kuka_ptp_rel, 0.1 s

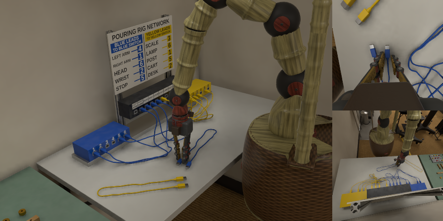R joints -9 16 39 110 0 15 -75, 447 69 23, 0 0 -100, 100 -10 0, 22. Torso joints 252. Base. Camera -66 1212 864, 40 -80 -44, -90 -42 -6

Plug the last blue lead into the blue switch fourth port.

PTP_REL {A1 -0.05, A2 0.09, A3 0.05, A4 -0.06, A5 -0.01, A6 -0.09, A7 0.06}
